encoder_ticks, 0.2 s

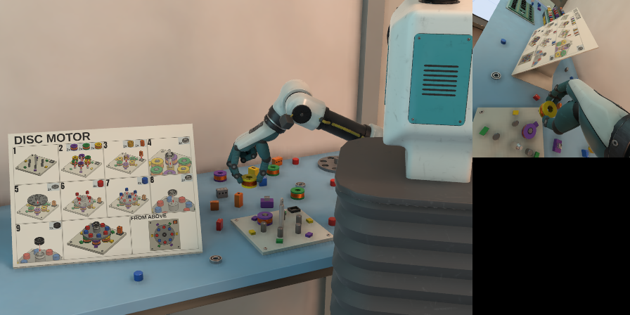R joints -12 24 131 19 -79 10, 372 -280 137, 1 0 -100, 99 11 1, 29, tips 14 26 124, 24 69 125, 5 70 125, -10 43 56, -22 42 51. Torso joints 428. Base. Camera 81 1289 781, 19 -92 -35, -98 -20 -1
1915,2317,3542,2261,1150,2161,29,14,26,124,24,69,125,5,70,125,-10,43,56,-22,42,51,428,0,0,2048

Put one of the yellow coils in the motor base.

1876,2255,3614,2210,1100,2148,14,15,41,120,23,63,123,6,63,122,-10,42,56,-22,42,51,428,0,0,2048
